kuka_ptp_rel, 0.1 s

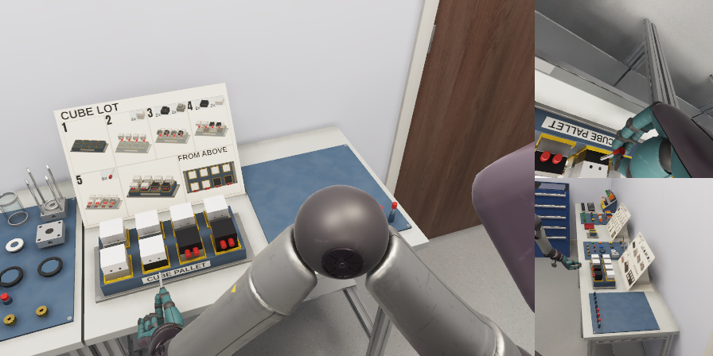R joints -60 43 9 100 -96 46 -29, 445 432 867, 100 1 0, 0 28 -96, 3, tips 14 36 123, 24 53 125, 7 55 125, -11 43 56, -22 42 51. Torso joints 587. Base. Camera -90 369 1602, 72 -22 -65, -31 -95 -2

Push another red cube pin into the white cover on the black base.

GRIP(0.0)
SET_thumb({thumb_x 0.2, thumb_y 1.1, thumb_z 0.8})
SET_index({index_x 0.1, index_y 1.4, index_z 0.7})
